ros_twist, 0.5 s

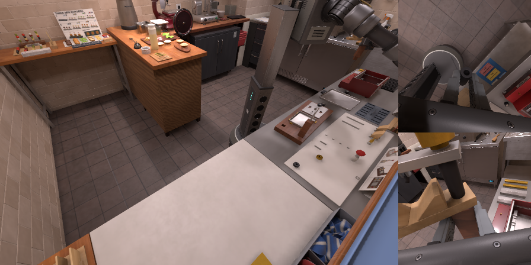R 509 -79 1196, 40 82 -40, 90 -44 0, 32. L 421 258 1172, 0 0 -100, 82 -57 0, 17. Base. Camera -769 -1217 1580, 7 70 -71, 100 -10 0

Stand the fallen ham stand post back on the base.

right_twist: {linear: {x: 0.000, y: 0.002, z: 0.000}, angular: {x: 0.00, y: 0.00, z: 0.00}}
right_gripper: {position: 0.022}
left_twist: {linear: {x: -0.001, y: 0.001, z: 0.001}, angular: {x: 0.00, y: 0.00, z: 0.00}}
left_gripper: {position: 0.000}
cmd_vel: {linear: {x: 0.000, y: 0.000}, angular: {z: -0.096}}
